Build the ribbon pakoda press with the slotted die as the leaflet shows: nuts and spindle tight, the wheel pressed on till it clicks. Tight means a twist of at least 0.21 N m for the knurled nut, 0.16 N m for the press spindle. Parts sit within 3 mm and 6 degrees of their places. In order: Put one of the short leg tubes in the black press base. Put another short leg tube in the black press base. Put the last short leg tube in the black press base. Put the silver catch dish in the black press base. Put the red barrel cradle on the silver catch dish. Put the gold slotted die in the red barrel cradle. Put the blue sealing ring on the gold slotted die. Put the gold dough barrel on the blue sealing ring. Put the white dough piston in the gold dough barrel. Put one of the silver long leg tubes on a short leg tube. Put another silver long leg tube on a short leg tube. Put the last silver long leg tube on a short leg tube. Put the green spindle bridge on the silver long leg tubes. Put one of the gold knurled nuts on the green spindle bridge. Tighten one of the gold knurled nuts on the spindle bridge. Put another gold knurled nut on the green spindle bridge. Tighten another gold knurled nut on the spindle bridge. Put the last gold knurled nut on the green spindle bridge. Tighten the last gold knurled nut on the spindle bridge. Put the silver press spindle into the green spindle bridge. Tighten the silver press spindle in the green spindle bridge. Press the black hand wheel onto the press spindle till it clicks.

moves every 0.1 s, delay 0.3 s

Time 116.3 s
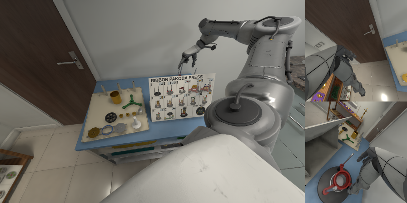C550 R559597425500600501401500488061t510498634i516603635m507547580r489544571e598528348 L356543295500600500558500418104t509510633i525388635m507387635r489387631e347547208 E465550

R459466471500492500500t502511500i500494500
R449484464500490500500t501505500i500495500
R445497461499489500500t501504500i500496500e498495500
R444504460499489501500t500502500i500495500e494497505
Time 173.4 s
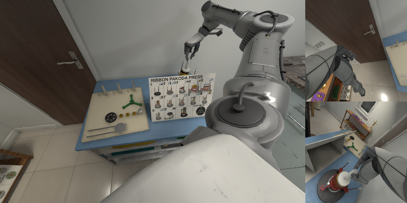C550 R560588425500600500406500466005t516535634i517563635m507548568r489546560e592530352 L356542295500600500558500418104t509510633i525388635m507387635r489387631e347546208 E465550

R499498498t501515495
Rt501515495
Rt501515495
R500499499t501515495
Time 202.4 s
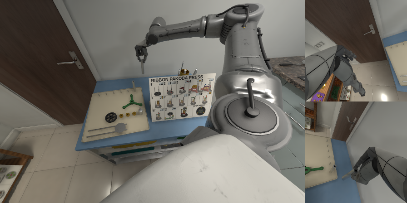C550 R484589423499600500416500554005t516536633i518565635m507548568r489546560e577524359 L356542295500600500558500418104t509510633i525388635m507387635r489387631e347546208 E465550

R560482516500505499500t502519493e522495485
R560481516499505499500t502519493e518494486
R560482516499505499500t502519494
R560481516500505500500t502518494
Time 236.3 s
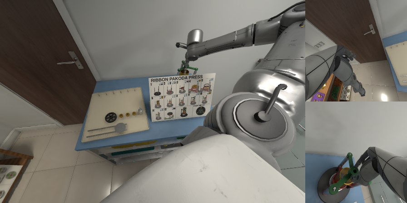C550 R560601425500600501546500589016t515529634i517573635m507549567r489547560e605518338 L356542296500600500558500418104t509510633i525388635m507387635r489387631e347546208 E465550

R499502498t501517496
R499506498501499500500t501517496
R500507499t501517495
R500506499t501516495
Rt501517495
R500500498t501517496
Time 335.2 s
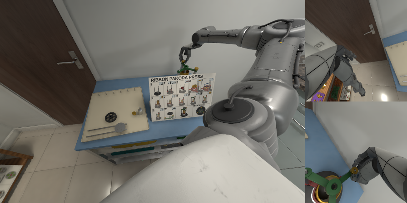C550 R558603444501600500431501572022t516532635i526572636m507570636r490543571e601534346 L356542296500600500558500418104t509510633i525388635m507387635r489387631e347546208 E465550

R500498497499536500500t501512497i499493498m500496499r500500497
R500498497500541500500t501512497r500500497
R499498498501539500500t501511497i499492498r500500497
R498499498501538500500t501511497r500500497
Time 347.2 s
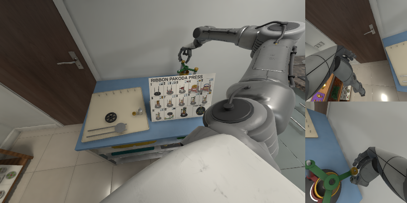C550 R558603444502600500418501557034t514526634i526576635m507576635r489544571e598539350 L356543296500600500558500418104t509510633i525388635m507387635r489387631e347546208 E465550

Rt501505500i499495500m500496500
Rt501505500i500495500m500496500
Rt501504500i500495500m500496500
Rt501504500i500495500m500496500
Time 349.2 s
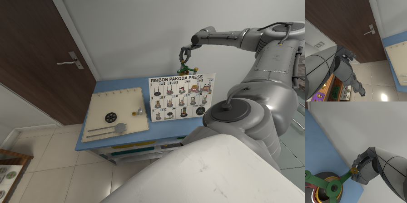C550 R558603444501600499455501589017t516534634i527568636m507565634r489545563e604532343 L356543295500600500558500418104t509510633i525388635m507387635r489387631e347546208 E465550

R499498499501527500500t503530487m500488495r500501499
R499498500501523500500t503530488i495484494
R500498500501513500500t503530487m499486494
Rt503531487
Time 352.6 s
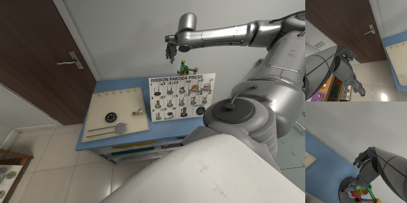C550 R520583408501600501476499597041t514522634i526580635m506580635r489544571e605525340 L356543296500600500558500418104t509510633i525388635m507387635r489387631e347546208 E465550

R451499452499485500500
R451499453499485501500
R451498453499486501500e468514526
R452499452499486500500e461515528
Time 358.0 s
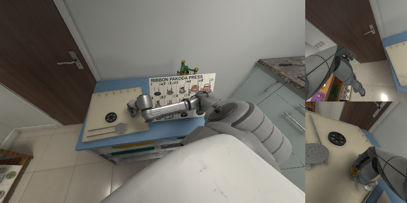C550 R463653352500600500426499568020t516532634i526568635m506569635r489544569e571608342 L356543296500600500558500418104t509510633i525388635m507387635r489387631e347547208 E465550

R501498499t500510498r500501497
R501490500t500510497r500501497
R501479500t500510497r500501497
R500466500t500510497r500501497e495484515
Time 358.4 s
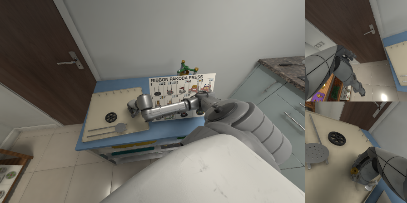C550 R463653352500600500426499568020t516532634i526568635m507569635r489544565e571608342 L356543296500600500558500418104t509510633i525388635m507387635r489387631e347547208 E465550

R500456500t500510497e493478519
R501446500t500510498r500501498e491474521
R501438500t500510498r500501499e489470523
R503435501499498499500t500510498e491464524
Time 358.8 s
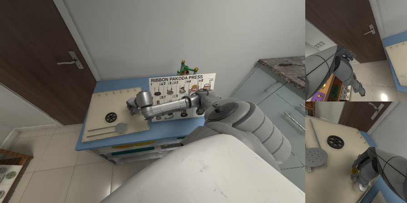C550 R463642353499600501426499568020t516532634i526568635m507569635r489545561e570602348 L356543296500600500558500418104t509510633i525388635m507387635r489387631e347546208 E465550

R507435504499496499500t500510497e497458522
R515438511500494500500t500510497e513451517
R524442517500492500500t500510497e528448510
R533448523500490500500t500510497
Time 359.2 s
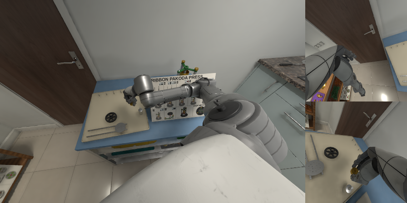C550 R464617353500600500425500566020t515532634i526568635m507569635r489546560e568587357 L356543296500600500558500418104t509510633i525388635m507387635r489387631e347546208 E465550

R538453528499489500500t500510498
R542457531499488500500t500510498
R544460532500487500500t500510498
R544462533500486500500t500510497
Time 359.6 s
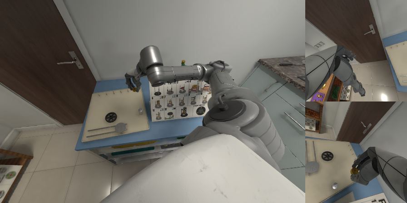C550 R475594361500600501417499556020t516532634i526568635m507569635r489546560e584565357 L356542295500600500558500418104t509510633i525388635m507387635r489387631e347546208 E465550

R544462533500486500500t500510497
R544461533500485500500t500510497
R543461532500485500500t500510497e512475486
R543462532499486500500t500510498e505486493
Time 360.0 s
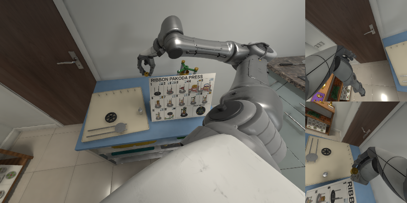C550 R492578375500600500408500539020t515532634i526568635m507569635r489546560e603543346 L356542296500600500558500418104t509510633i525388635m507387635r489387631e347546208 E465550

R544463532499486499500t500510498e499495500
R544463532500486499500t500510498
R544464532500486499500t500510497m500496499
R545464532500487499500t500510497
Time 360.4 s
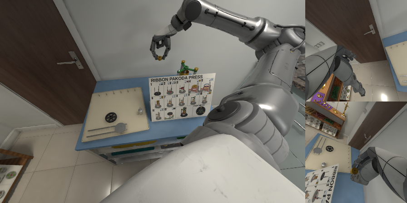C550 R511562389499600500402499518020t515532634i526568635m507569635r489546560e607534341 L356542296500600500558500418104t509510633i525388635m507387635r489387631e347547209 E465550

R545467532500489499500t500510497
R545481532500490498500t500510497
R543500531499491498500t500510497
R529528521499494498500t500510497
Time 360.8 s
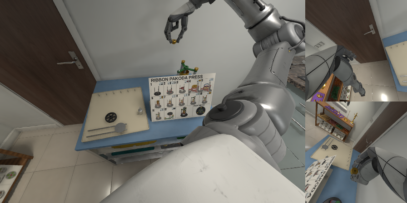C550 R529546403498600500400498498020t516532634i526568636m507569635r489546560e601535346 L356542296500600500558500418104t509510633i525388635m507387635r489387631e347546208 E465550

R514552509500497498500t499510497
R505563501t499510497e514519492
R502563498t499510497
R500562497t499510497
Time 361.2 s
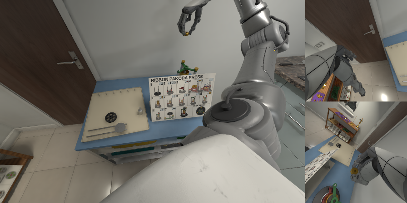C550 R544551414499600499401499487020t516532634i526568636m507569635r489546560e599540349 L356542296500600500558500418104t509510633i525388635m507387635r489387631e347546208 E465550

R499560497t499510498
R500550498t499510498
R500540498t499510498
R500528498t499510497
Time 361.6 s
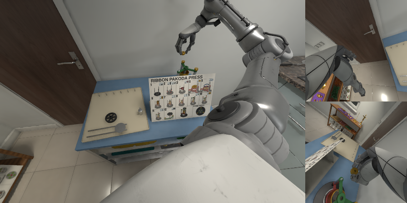C550 R545579415500600499401500487020t516532633i526568636m507569635r489546560e604549345 L356543296500600500558500418104t509510633i525388635m507387635r489387631e347547208 E465550

R500518498t499510497
R500508498t499510497
Rt499510497
Rt499510497
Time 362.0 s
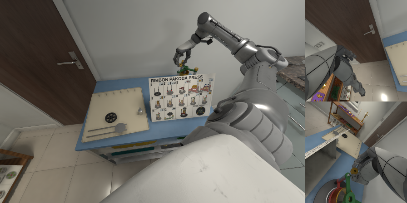C550 R545595414500600499401500487020t516532634i526568636m507569635r489546560e605555343 L356543296500600500558500418104t509510633i525388635m507387635r489387631e347547208 E465550

Rt499510497
Rt499510498
Rt499510498m500495498
R499498498t499510498
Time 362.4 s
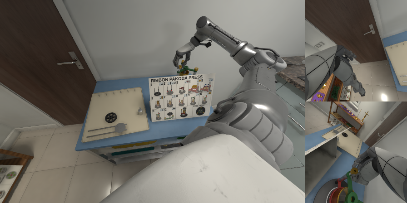C550 R545597414500600500401500487020t516532634i526568636m507569635r489546560e606556343 L356543296500600500558500418104t509510633i525388635m507387635r489387631e347547208 E465550

R499498497t499510497
Rt499510497
Rt499510497
Rt499510497
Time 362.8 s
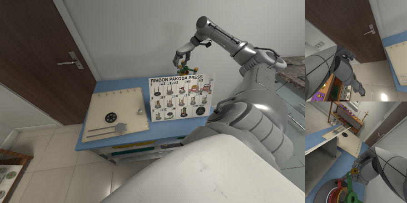C550 R545597414500600500401500487020t515532634i526568636m507569635r489546560e606556343 L356543296500600500558500418104t509510633i525388635m507387635r489387631e347547208 E465550

Rt499510497
R500500499t499510497
R500502499499500500500t499510497
R499503499t499510498
R499504499t499510498
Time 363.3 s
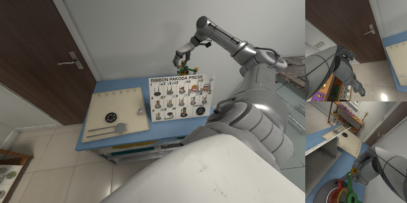C550 R545597414500600500401500487020t516532634i526568636m507569635r489546560e606556343 L356543296500600500558500418104t509510633i525388635m507387635r489387631e347547208 E465550

R500504499t499510498e497502503
R500504498t499510497e498501502
R500504498t499510497e498502502
R500504498500500500500t499510497
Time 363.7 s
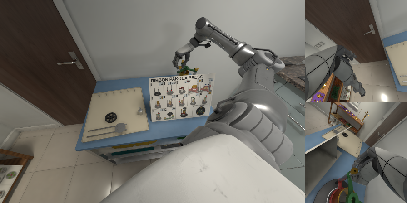C550 R544599414500600499401500487020t515532634i526568635m507569635r489546560e605557344 L356543296500600500558500418104t509510633i525388635m507387635r489387631e347547208 E465550

R500504499t499510497
R500504499t499510497
R500504498t499510498
R500503498t499510498
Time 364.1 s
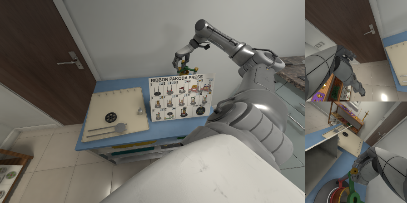C550 R544601415500600498401500487020t515532634i526568635m507569635r489546560e605557344 L356542296500600500558500418104t509510633i525388635m507387635r489387631e347546208 E465550

Rt499510498
Rt499511498i500495499m500496499
Rt499511497
Rt499511497
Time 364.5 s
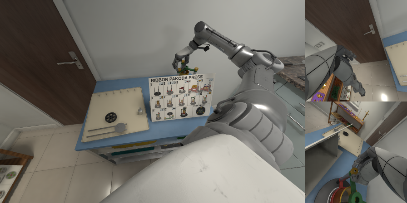C550 R545602415500600498401500487020t515531634i526567635m507568635r489546560e605558344 L356543296500600500558500418104t509510633i525388635m507387635r489387631e347547208 E465550

R500500499500512500500t499511497i499496498
R500500499500534499500t499510497
R501500498500548499500t499510497
R501499498501550500500t499510498e523451473
R501499499501548500500t499509498
R500500498501544501500t499509498
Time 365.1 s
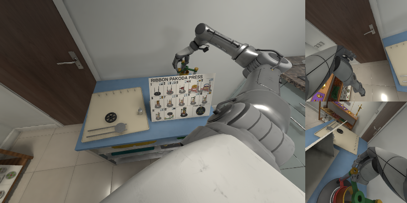C550 R545602415501600498402501519020t516532634i527568635m507568635r489546560e613550336 L356543296500600500558500418104t509510633i525388635m507387635r489387631e347547208 E465550

R498500497501540501500t499509497e503482492
R498500497501542500500t499510497e507521497
R500500498501549500500t499510497
R500500498502554500500t499510497
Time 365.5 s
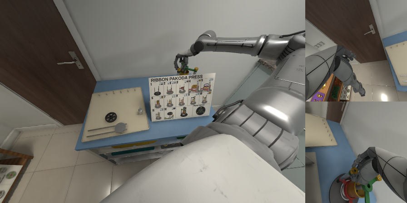C550 R545602415500600497435502576020t515532634i526568635m507569635r489546560e616531330 L356542296500600500558500418104t509510633i525388635m507387635r489387631e347546209 E465550

R499500498502556500500t499510497
R499499499501556499500t499509498
R499499499500556499500t499509498
R498500499500555499500t499510498e454530539
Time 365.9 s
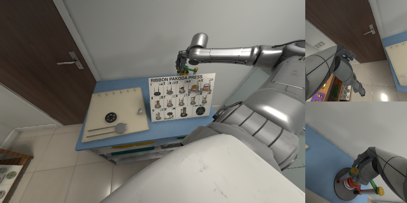C550 R544603415498600499503501600020t516532634i526567635m507569635r489546560e614548335 L356543296500600500558500418104t509510633i525388635m507387635r489387631e347547209 E465550

R498500498499550498500t499510497e457507535
R498499498499546498500t499510497e462482531
R498500499499545499500t499509497e465460528
R499499499500546499500t499508498m499494498e465451524 Le499501501
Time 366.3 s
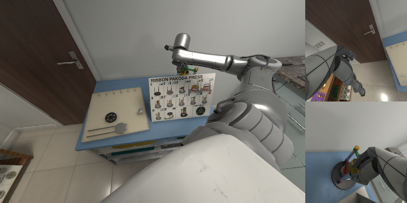C550 R544603414498600501574501567020t516532634i526567635m507569635r489546560e599560348 L356543296500600500558500418104t509510633i525388635m507387635r489387631e347546208 E465550

R499498499500538499500t499507498e470458517
R499498499500521500500t499508498e479467510
Rt499507499e488473504
Rt499507499e491476502
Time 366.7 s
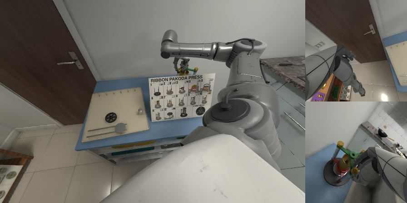C550 R544603415500600502600500507019t516533633i526568635m506570635r489546560e586542358 L356543296500600500558500418104t509510633i525388635m507387635r489387631e347546208 E465550

Rt499507498e490478502
Rt499508498e488476502
Rt499508498e489478501
Rt498508498e488479501
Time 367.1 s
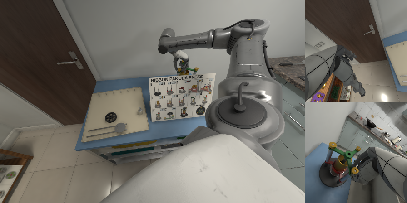C550 R544603414500600502600500496020t516533634i526568635m506569635r489546560e583531358 L356542295500600500558500418104t509510633i525388635m507387635r489387631e347546208 E465550

Rt498508498e486478501
Rt498508498e484477501
Rt498508498e483478501
Rt498508498e481478501
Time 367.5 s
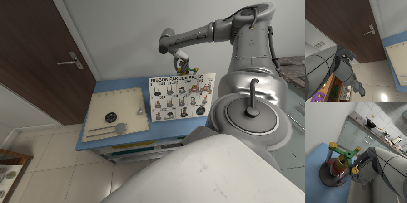C550 R544603414500600502600500496019t516533634i526568635m506569635r489546560e579521358 L356543296500600500558500418104t509510633i525388635m507387635r489387631e347546208 E465550

R499499499500504500500t499506498i499496499m500495498e479481502
R500499499500523500500t500502500i500499500m500498500e474494508
R500499499500540500500t500499500i500501500m500501500e467502513
R499499499499531500500
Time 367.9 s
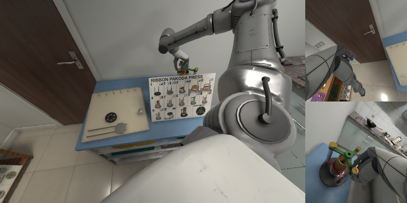C550 R544603414500600502600500495019t516533634i526568635m506569635r489546560e573512357 L356543295500600500558500418104t509510633i525388635m507387635r489387631e347546208 E465550

Rt500499500i500501500m500501500
R500499498500502500500i500501500m500501500
Rt499497500i500503500m500503500
Rt499495500i499506500m500505500r500499503
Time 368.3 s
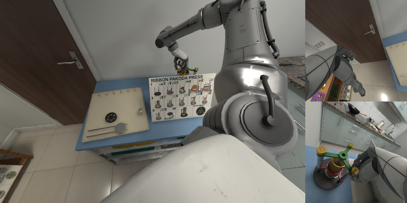C550 R544603414501600501590500456022t516532634i527570635m506571635r489546560e565512360 L356543295500600500558500418104t509510633i525388635m507387635r489387631e347546208 E465550

R500499499t499495500i499506500m501503500r500499506
Ri499503500
R501499499500488500500r500499506
R501499498500465500500r500499505
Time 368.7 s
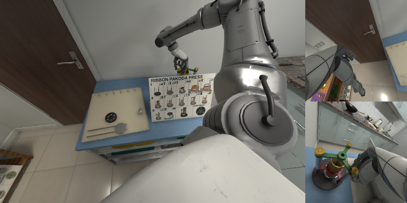C550 R544603414501600501590500456030t515528634i526574635m506575636r489546561e565512360 L356543295500600500558500418104t509510633i525388635m507387635r489387631e347546208 E465550

R501499498500449500500r500498505e534502488
R501499497500444500500e545510484
R501499498500444501500
R501499499500443501500
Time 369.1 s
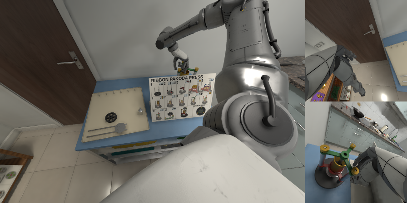C550 R544603414501600501599500488033t515526634i526576635m507575636r489544569e574512357 L357543295500600500558500418104t509510633i525388635m507387635r489387631e348546208 E465550

R500499499500443501500
R500499498501443501500
R501499498501443501500
R502499498500443502500
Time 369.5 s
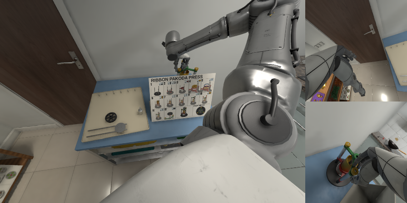C550 R544603414500600499575500566033t515526634i526576635m507575636r489543571e593515347 L356542295500600500558500418104t509510633i525388635m507387635r489387631e347546208 E465550

R502499499500446502500
R502498500501451502500
R501498500501455502500
R501497500501460502500
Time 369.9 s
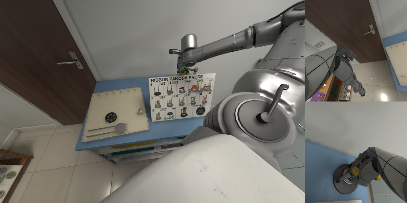C550 R544603414501600498502502600033t515526634i526576635m507575636r489543571e609519334 L356542296500600500558500418104t509510633i525388635m507387635r489387631e347546208 E465550

R501497500500465501500
R501498500500468501500
R500498500500468501500t500503500i500497500m500496500
R501498499500467500500t501504500i500496500m500495500
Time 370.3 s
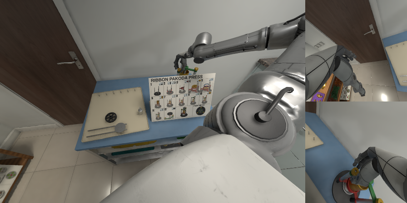C550 R544603414501600499442501581033t515526634i526576635m507575636r489543571e611519331 L356542296500600500558500418104t509510633i525388635m507387635r489387631e347546208 E465550

R499498499500467500500t501504500i500496500m500495500
R499498499499465500500t501504500i500496500m500494500
R499498499499457500500t501503500i500496500m500495500
R499498499499448500500t500503500i500495500m500499499
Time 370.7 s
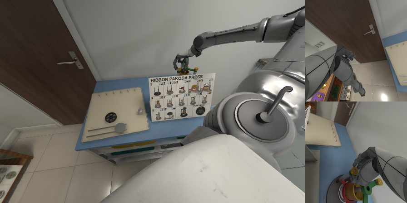C550 R545603414501600500411500545027t515529634i526573635m507571636r489543571e607518336 L356542296500600500558500418104t509510633i525388635m507387635r489387631e347546208 E465550

R498499499499444500500t500499500i500495500
R499499498498451500500t500502500i499499500m500497499
R500499498498490499500t500507498i499497499m500495499r500501498
R501499498499531499500t501512497i499496498m500493498r500500497
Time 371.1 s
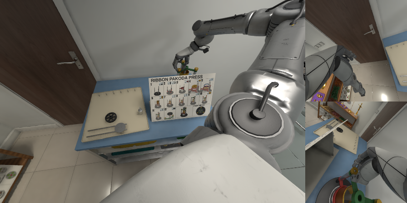C550 R545602415500600501402500479022t515531634i526570636m507568635r489543571e593521349 L356542296500600500558500418104t509510633i525388635m507387635r489387631e347546208 E465550

R503498496500552499500t501512496
R503498496500556499500t501512497i499495498m500496499r500500497
R501498496500549500500t501511498r500500497
R499498496501540501500t500509498i499493498m500494498r500500497
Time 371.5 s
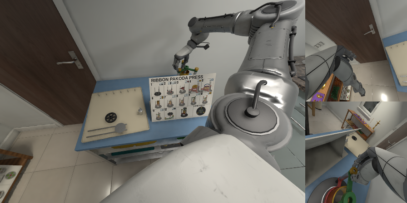C550 R545603414501600500402501482019t516532634i526569635m507565634r489543569e599520344 L357543295500600500558500418104t509510633i525388635m507387635r489387631e347546207 E465550

R499499496501536501500t500510498r500501497
R499498496501534501500t500510497r500501497
R498498496501533500500t500510497r500501497
R498498496501533500500t500510497r500501497
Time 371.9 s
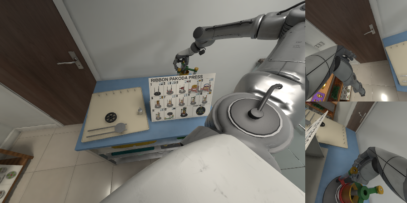C550 R545603415501600499412501547018t516533634i525569635m507565635r489543565e609519334 L356542295500600500558500418104t509510633i525388635m507387635r489387631e347546208 E465550

R497498496501534501500t500510497
R497498497501539501500t500510497r500501498
R497498497501544500500t500510497r500502499
R496498497501549500500t500510497e483499520
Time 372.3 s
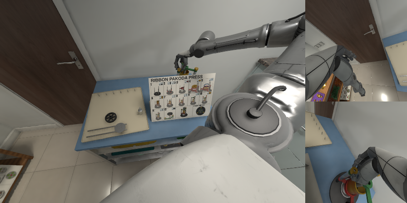C550 R545603414501600499445502583018t516533634i525569635m507565635r489545562e612519330 L356542295500600500558500418104t509510633i525388635m507387635r489387631e347546208 E465550

R496498498501553500500t500510498
R496497499501556499500t500510498
R496498499501557499500t500510497
R496498500501557499500t500511497i500495499e455498537
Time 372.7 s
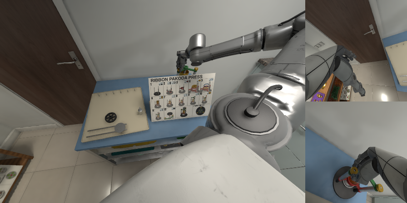C550 R545603414500600498509502600018t516533634i525569635m507565635r489547560e606519337 L356542296500600500558500418104t509510633i525388635m507387635r489387631e347546208 E465550

R496498501501557498500t500511497e450497536
R497497501500558498500t500511497e449496532
R497497501500557498500t500510497m499496498
R497497502500545498500t500504499i499498499m500498499
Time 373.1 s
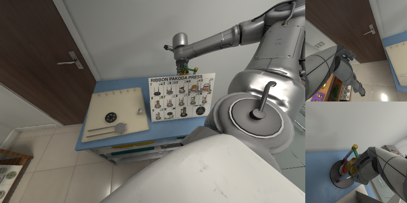C550 R545603414499600499580502561019t516532634i526569635m507565635r489547560e590519351 L356543296500600500558500418104t509510633i525388635m507387635r489387631e347546208 E465550

R498497502500529499500t500499500i499500500m500499500e474502513
R500497501501520499500i500500499m501499500
R500498500501517499500t500498500m500499499
R499498500501516499500i500501500m500499499
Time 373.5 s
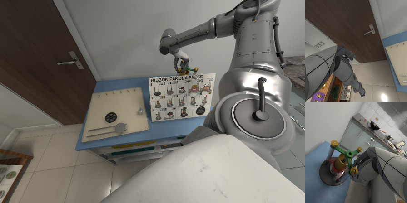C550 R545603414499600499600500493020t516533634i526570635m507567635r489547560e577519358 L356543296500600500558500418104t509510633i525388635m507387635r489387631e347546208 E465550

R499498500500516499500t500498500i500502501m500500499
R499500499500516499500t499495500i500506501m500504499r500499502e475488506
R500499499500512500500t499496500i500506500m500507499r500498505e472478503
R500495500501506500500i500503500m499508499r500499506
